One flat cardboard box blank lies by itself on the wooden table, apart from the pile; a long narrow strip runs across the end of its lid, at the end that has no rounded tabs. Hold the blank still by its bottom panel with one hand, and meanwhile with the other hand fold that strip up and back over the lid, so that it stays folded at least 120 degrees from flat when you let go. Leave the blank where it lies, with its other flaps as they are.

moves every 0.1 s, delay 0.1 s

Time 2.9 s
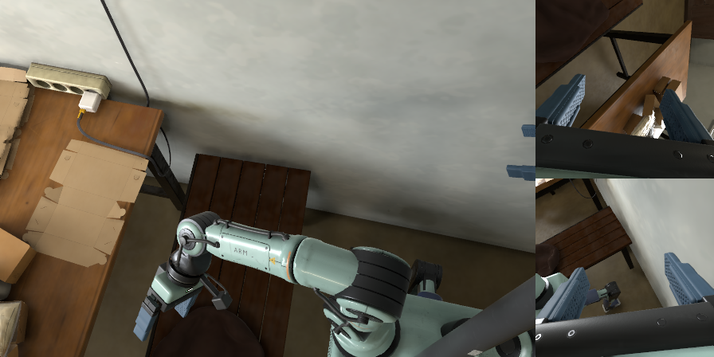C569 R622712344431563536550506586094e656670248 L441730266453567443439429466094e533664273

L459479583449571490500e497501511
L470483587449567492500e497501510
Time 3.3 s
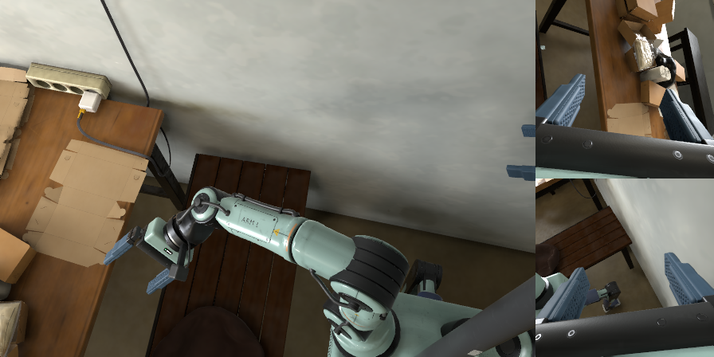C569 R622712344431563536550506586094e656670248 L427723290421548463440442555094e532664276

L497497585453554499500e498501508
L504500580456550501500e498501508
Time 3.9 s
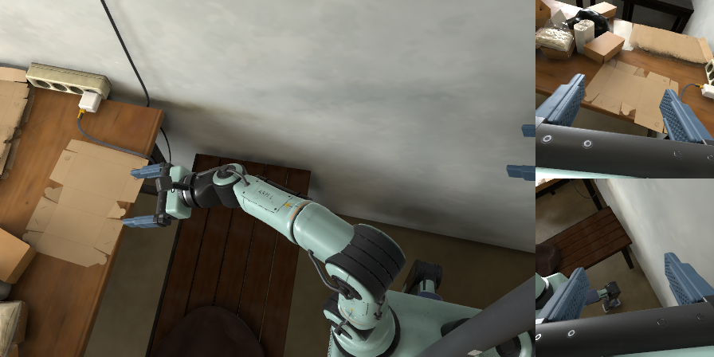C569 R622712344431563536550506586094e656670248 L427721328407537507510506599094e531665280

L514505539478525504500
L512505530483519503500
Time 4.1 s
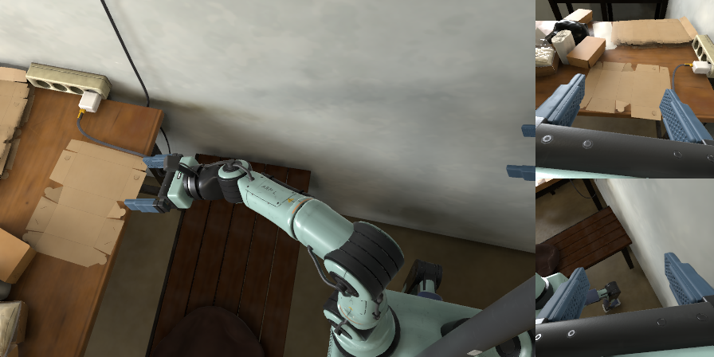C569 R622712344431563536550506586094e656670248 L429722336409537517526522594094e531665281

L509504521487514503500
L506503513
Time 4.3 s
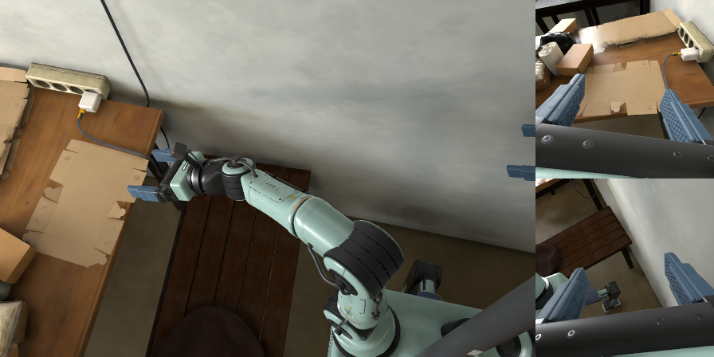C569 R622712344431563536550506586094e656670248 L431723341410537523536533587094e531665281

hold
hold
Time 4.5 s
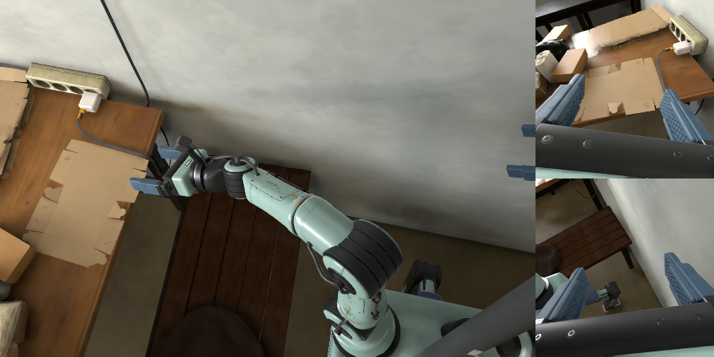C569 R622712344431563536550506586094e656670248 L433724344411537527541538583094e531665281

hold
hold
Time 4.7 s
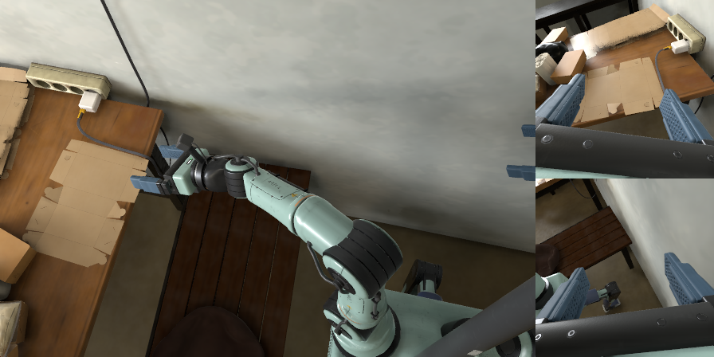C569 R622712344431563536550506586094e656670248 L433724344411537527542539582094e530665281

R500501500 L500501500
R500506500e499505500 L500505500e499506498
R500514500e497513501 L500513500e497514496
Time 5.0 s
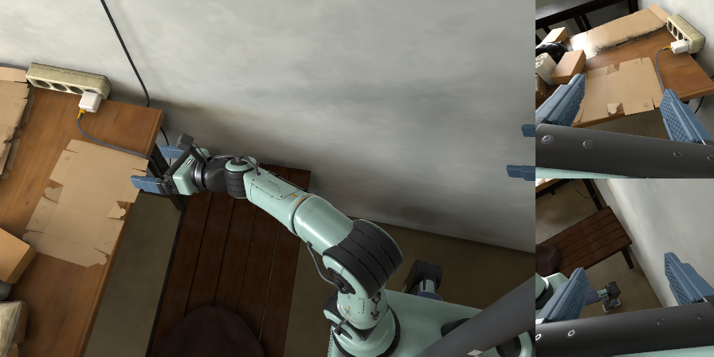C569 R622712344431563536550506586094e656670248 L433724344411537528542539582094e530665281

R500523500e497522501 L500523500499500500500e496523496
R500531500e497527502 L500531501e495529497
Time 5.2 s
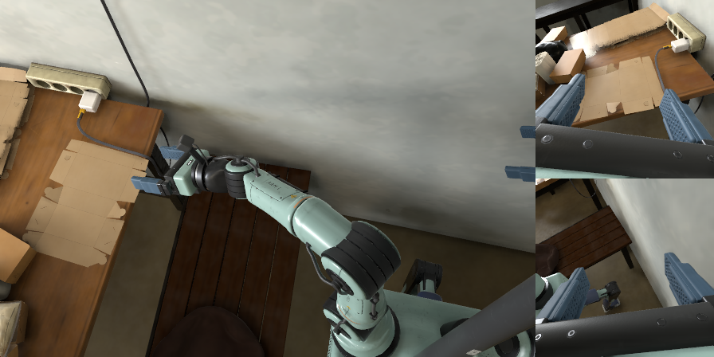C569 R622714344431563536550506586094e655671248 L433726344411537527542539582094e530666281

R500535501e497530502 L500535501e496531499
R500536501e498531502 L501535501e497532500
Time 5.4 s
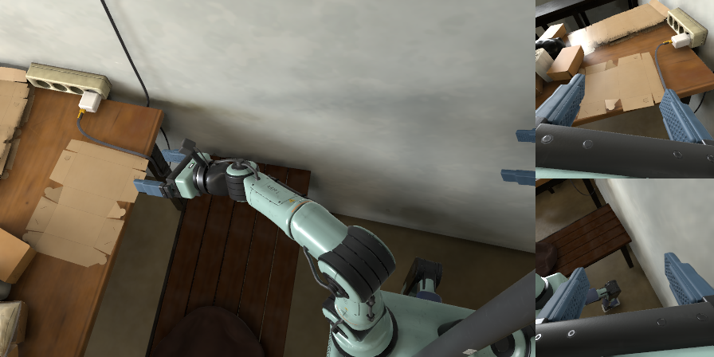C569 R622719344431563536550506586094e655675248 L433731344411537527542540582094e529670281

R500533501e498531502 L501533501e499532500
R500530500e498531501 L500530500e501531499
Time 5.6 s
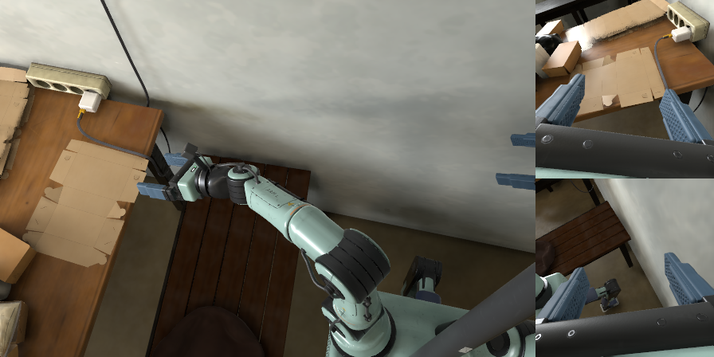C569 R622725344431563536550506586094e654679249 L433736345411537527542540582094e528675281

R500528500e498531501 L500529500e502531500
R500528500e498531500 L500528500e502531500
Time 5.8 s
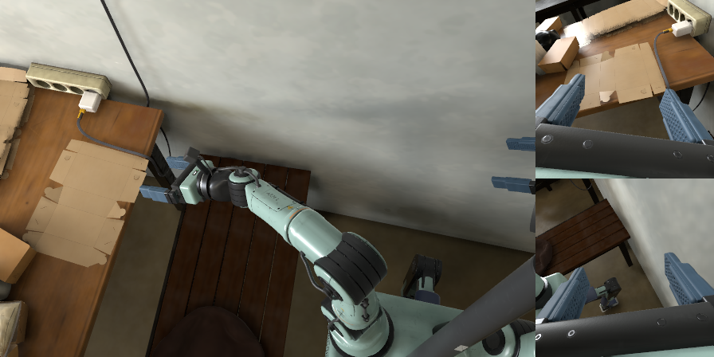C569 R622729344431563536550506586094e654684249 L433741345411537527542540582094e528680281

R500528500e498531500 L500528500e503531499
R500528500e498531500 L500528500e502531499
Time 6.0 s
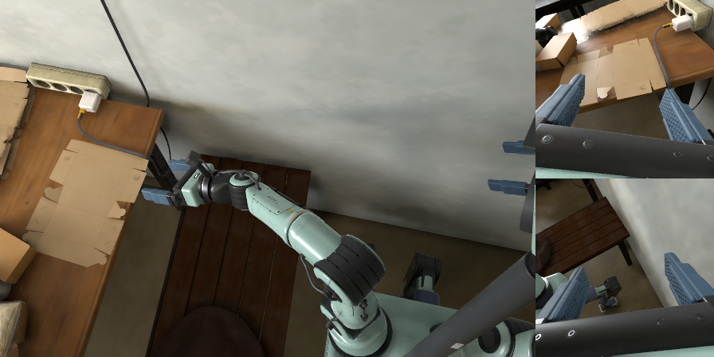C569 R622734344431563536550506586094e654689249 L433746345411537527542540582094e529685281

R500524499e497530499 L500525499e503530498
R500518499e496525499 L499519499e503526496
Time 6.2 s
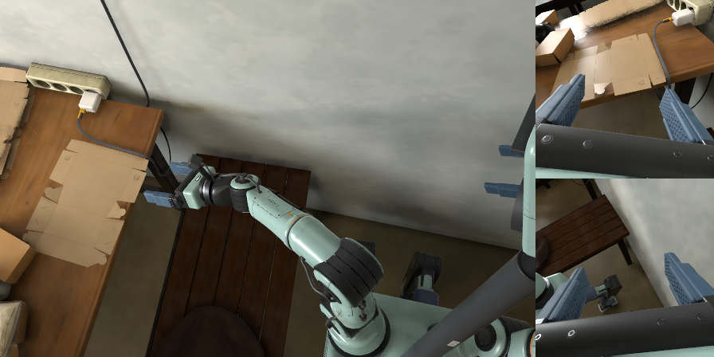C569 R622738344431563536550506586094e654694249 L433750345411537527542540582094e529690281

R500510499 L500510499
L500504499501500500500
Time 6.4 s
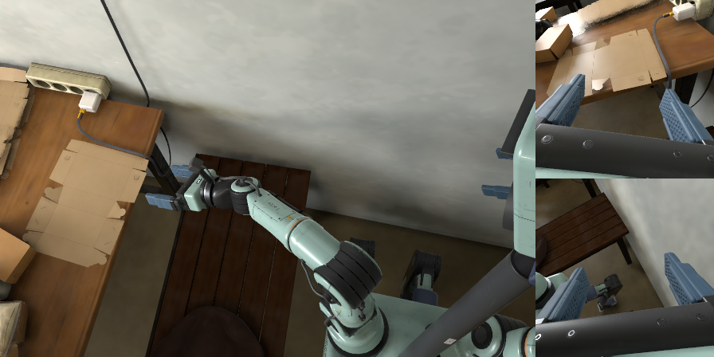C569 R622741344431563536550506586094e653698249 L433753344411537527542540582094e530694280

hold
hold
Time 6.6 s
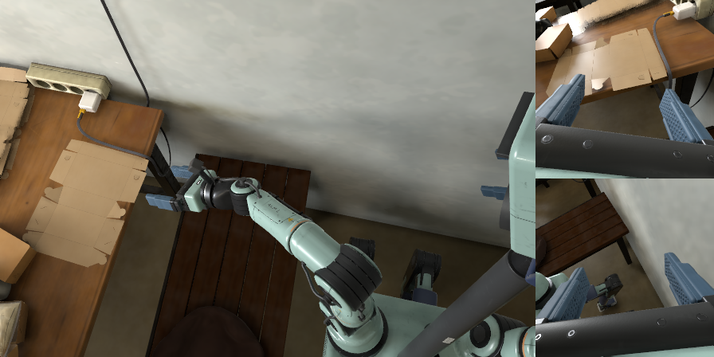C569 R622741344431563536550506586094e652700248 L433753344411537527542539582094e530696280

hold
R485506495501496502496 L498504503495501503484
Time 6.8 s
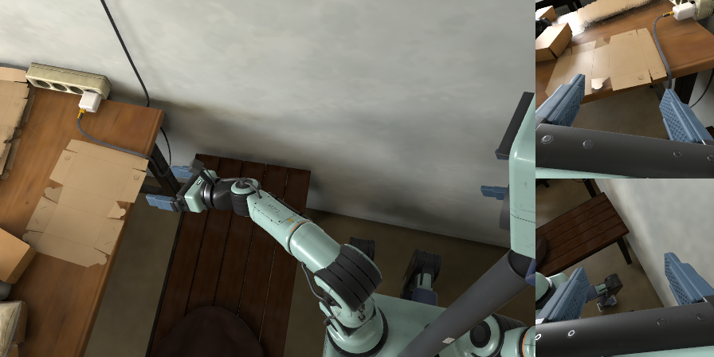C569 R622742344431563536550506586094e652700248 L433753344411537528542539582094e530696279

R470512490501491504492 L496508506491502506468
R451519483502486507500 L494514509485504510500
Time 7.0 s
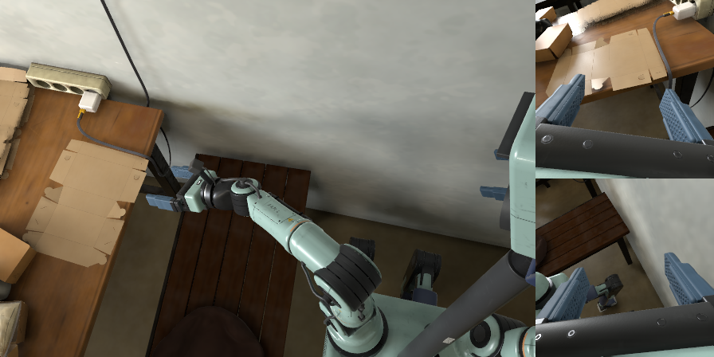C569 R620742343430562535549506587086e652700248 L433754344411537527542541581079e530696280

R440523480502482508497 L492517511482504513482
R434525477503481509500 L492518513480505514500
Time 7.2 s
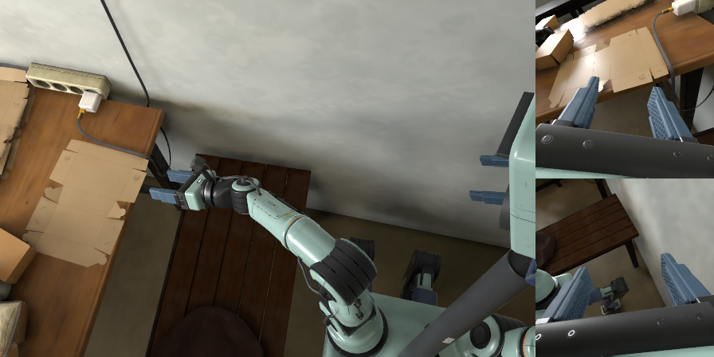C569 R612745341425559530542507591083e653700249 L432756346410534526541550577048e528697282

R431525476503480510496 L492518514480505515484
R431525475503480510500 L492518514480505515500
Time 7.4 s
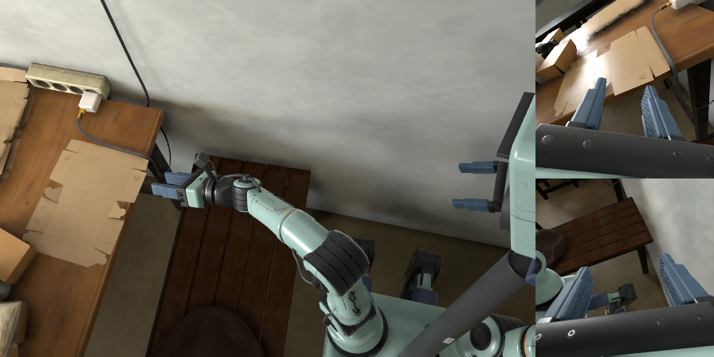C569 R602749337420555523532507595079e654701250 L431759348408530525538561570032e525698286

R432526475503479510496 L492518513480505515500
R432526475503480510500 L492518513479505515500
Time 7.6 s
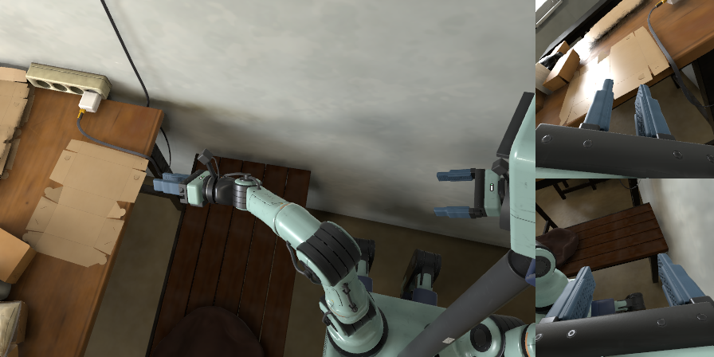C569 R591753334415550515521507598075e655701254 L429762350406525524535571562030e523699290

R432526475503480510496 L492519514479505515500
R432525476502481510500 L492518514479505515500
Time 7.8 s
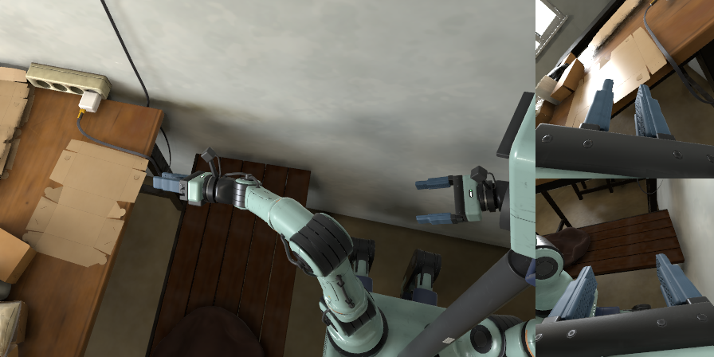C569 R581757330411545506510506599071e656701260 L428764352405520524530580553030e520701295

R432524476502482509497 L492519514480505515500
R432523477502484509500 L492518514480504515500
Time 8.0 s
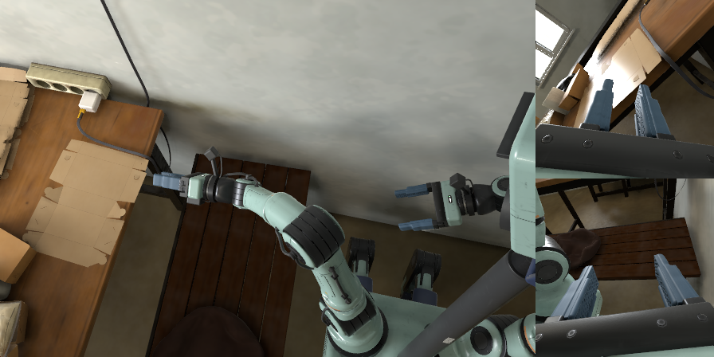C569 R570761327409541497499505600068e655702268 L427767354404515525524587542030e517703299

R431522478502486509496 L492518514480504515500
R430520479502489509500 L493518514479505515500
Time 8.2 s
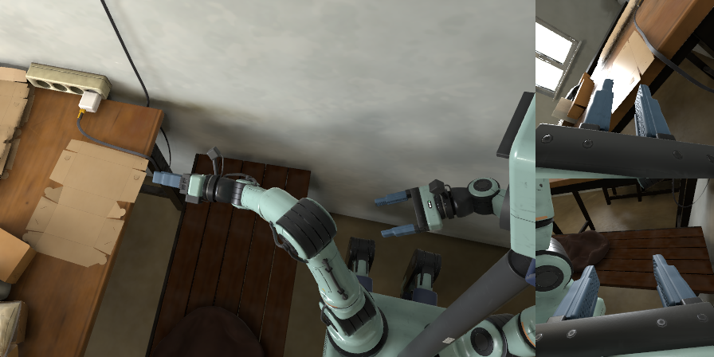C569 R559764323408537489490504599064e653703277 L426770356404509526518593532030e514706304

R430519481501491509496 L491518514479505515500
R429517483501495509500 L483515514479504513500
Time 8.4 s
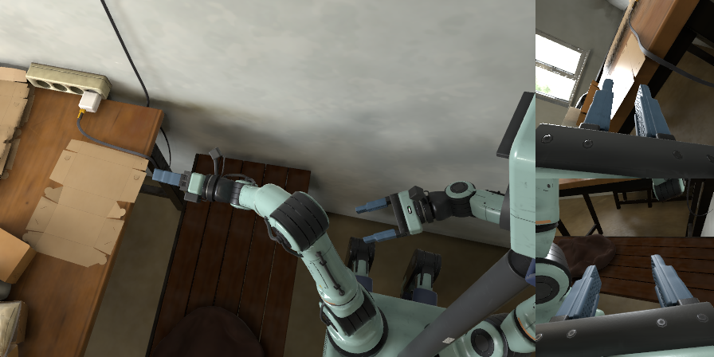C569 R548768320407532484483502599060e650706286 L424773358404505528511597521030e511709308

R428516484500498509496 L474511513480502510500
R427514486500501508500 L472507510485501506500
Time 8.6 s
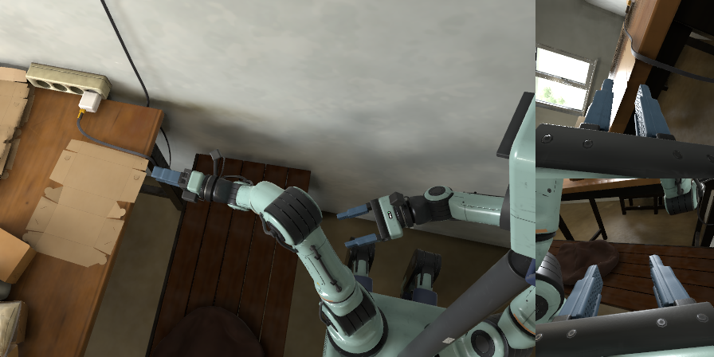C569 R537770317406528481480501598056e645709295 L422775361404501530504599510030e508712312

R427512487500503507497 L475504507
R427511489502504507500 L484502504
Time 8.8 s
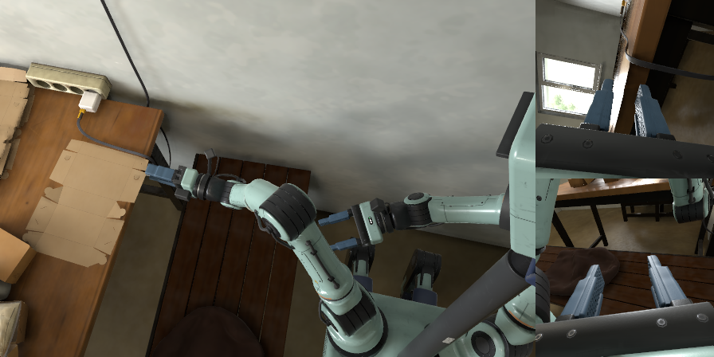C569 R526773315405524481480500598053e640713303 L417776362405500530500600502030e506715314

R426510489505504508496 L492500502499500500470
R426510490510503509500 L497500501
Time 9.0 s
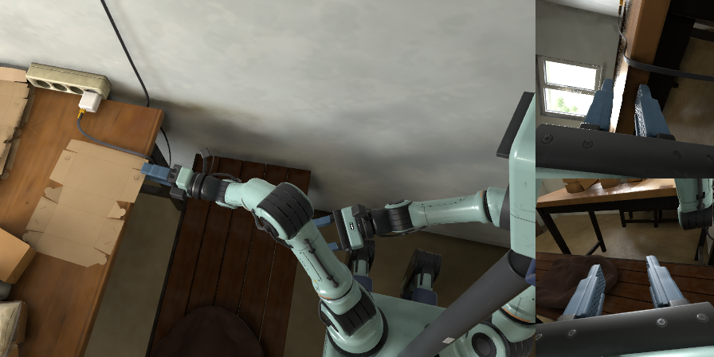C569 R515774313404520482482498598049e633717310 L415776363405500530500600500024e505717315

R426509491514502509496
R430508493519501509500
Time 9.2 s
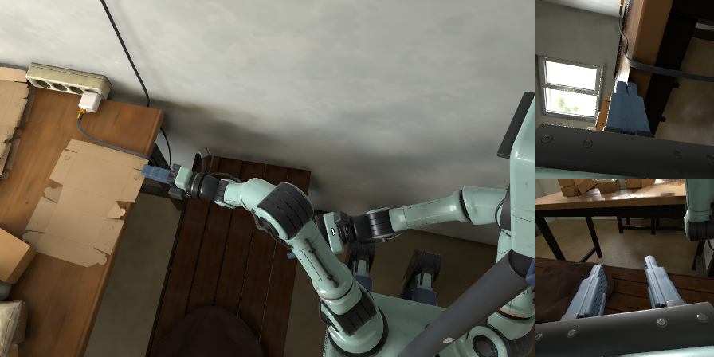C569 R503776312403516484483493598045e624721314 L415776363405500530500600500000e505717316

R435507494522501509496
R440505495524501509500
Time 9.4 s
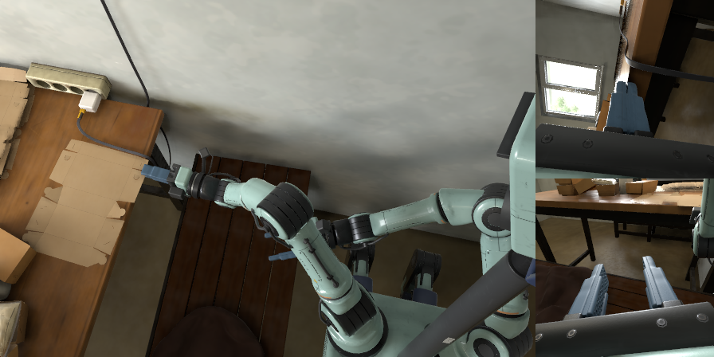C569 R492777310402514486483482597041e613725316 L414776363405499530499600500000e505717316

R444504495524500508497
R451503496522500507500
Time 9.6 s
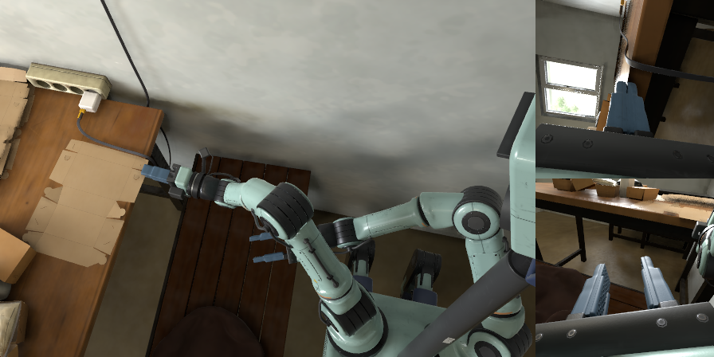C569 R483778309401511487485470594038e604727316 L414776363405499530499600500000e505717316

R459503497519500506500
R473502499
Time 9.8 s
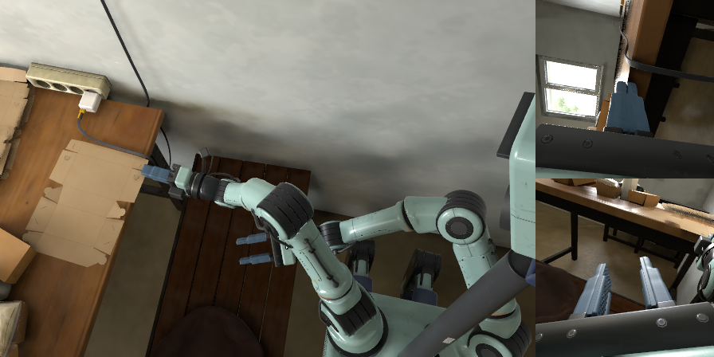C569 R476779308401509488485458590038e596730314 L414776363405499530499600500000e505717316

R485500500507500503500
hold
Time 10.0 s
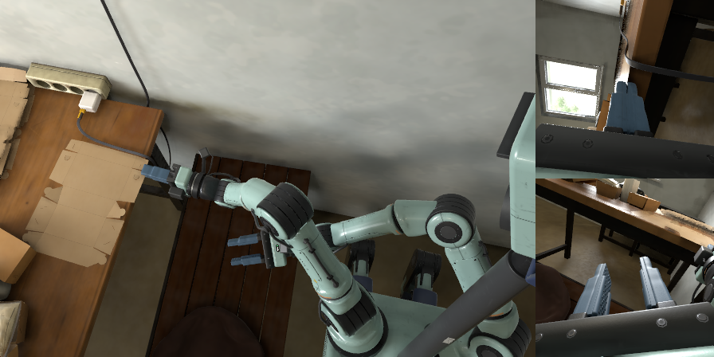C569 R471779308401508488486452586038e591731313 L414776363405499530499600500000e505717316

hold
hold
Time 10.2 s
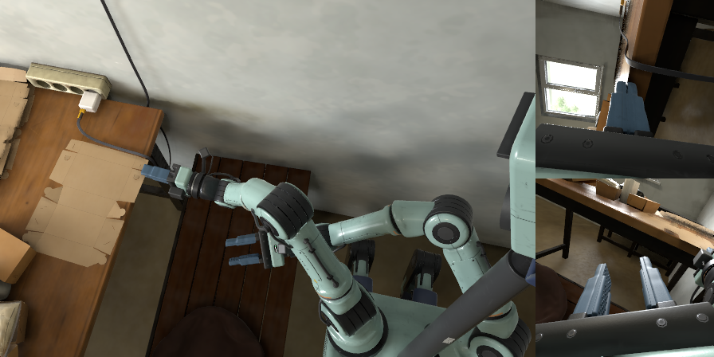C569 R470779308401507489487450586038e590732313 L414776363405499530499600500000e505717316

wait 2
Le496500497
hold
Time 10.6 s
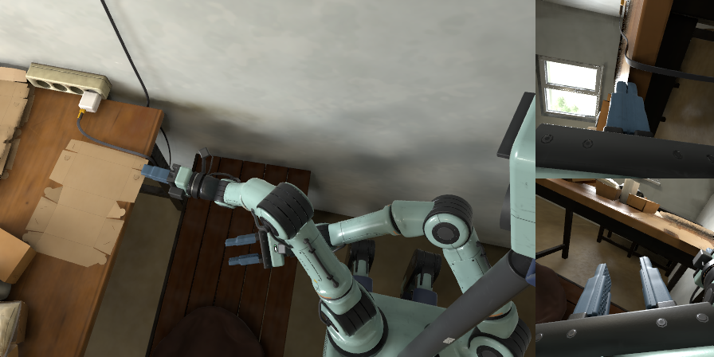C569 R470779308401507489487450586038e590732313 L414776363405499530499600500000e505717316

Re502502503
R500501501e507510511
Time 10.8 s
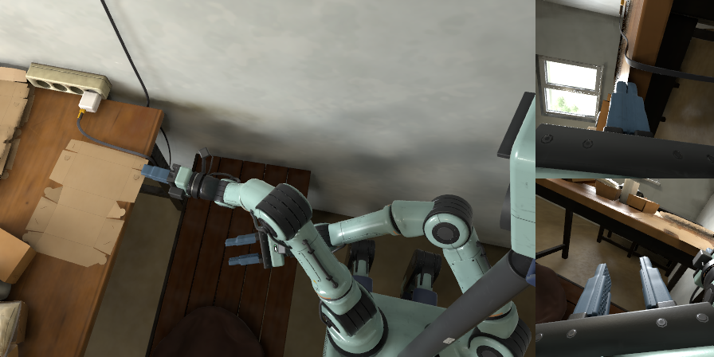C569 R470779308401507489487450586038e590732313 L414776363405499530499600500000e504717315

Re512519520
Re515525525
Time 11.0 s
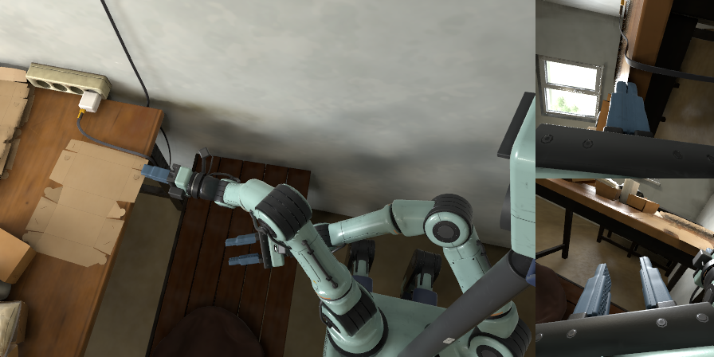C569 R470779308401507489487450586038e590733313 L414776363405499530499600500000e504717315

Re515529526
Re515531525
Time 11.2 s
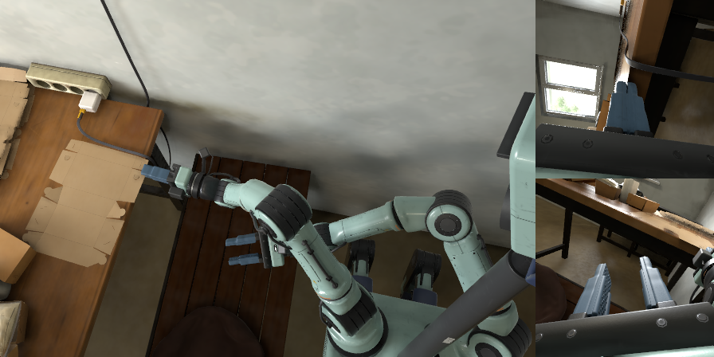C569 R470779309401507489487450586038e593736317 L414776363405499530499600500000e504717315

Re513533523
R500500500500500500500e511532520
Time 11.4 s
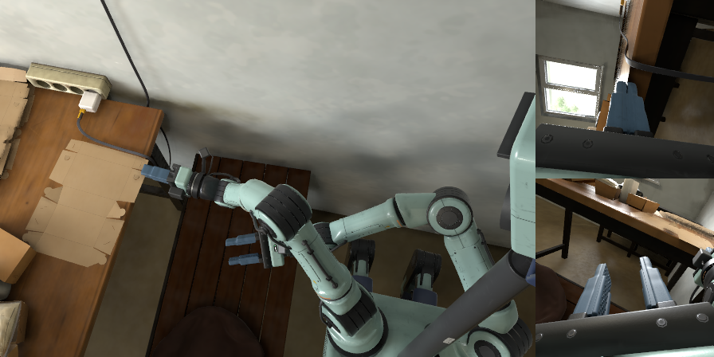C569 R470779309401507489487450586038e595741321 L414776363405499530499600500000e504717315

Re510530517
Re510529515
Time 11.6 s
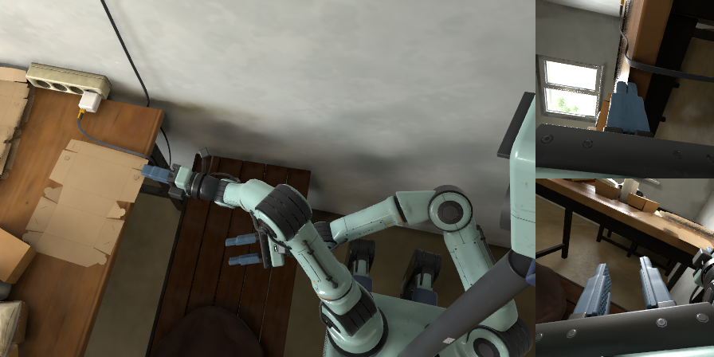C569 R470779309401507489487450586038e597746324 L414776363405499530499600500000e504717315

Re508528513
R498500501502500500500e504520508 L502502500500499499500
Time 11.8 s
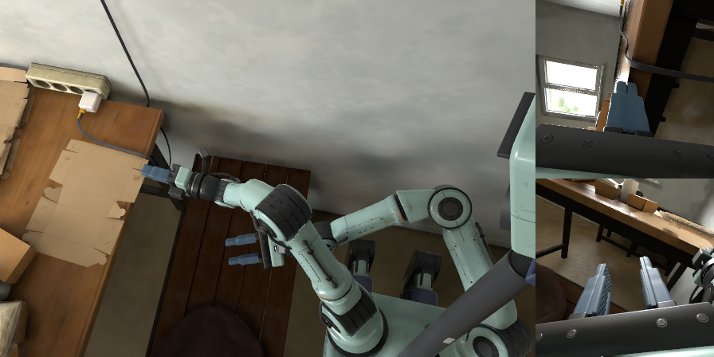C569 R470779309401507489487450586038e598750327 L414776363405499530499600500000e504717315

R495499502507501501500e499508502 L507502500500498499500
R491498504514501502500 L515502500500496499500
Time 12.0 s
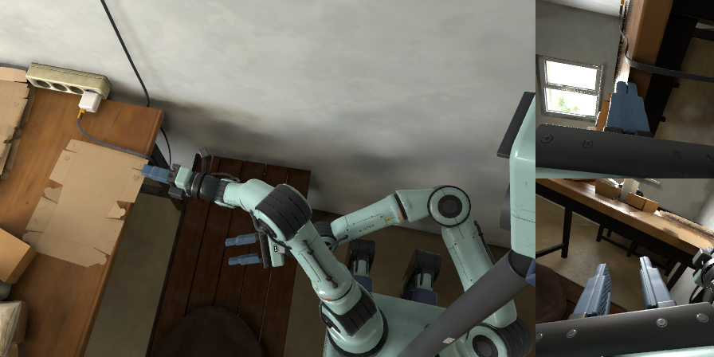C569 R470779309401507489487450585038e599754328 L414776363404499529499600500000e504717315

R488498506519502502500 L525502500500495499500
R486498507523502503500 L532502500500493499500
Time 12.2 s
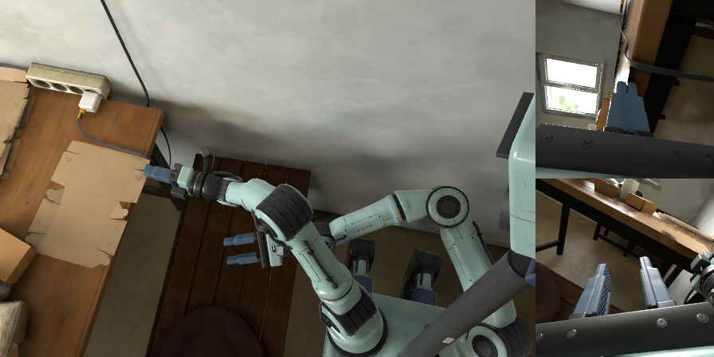C569 R469779309401507490488443581038e598754328 L416776363404500527500600500000e504717315

R485498508524502503500 L535502499500492499500
R484498508525503503500 L536502499499492499500
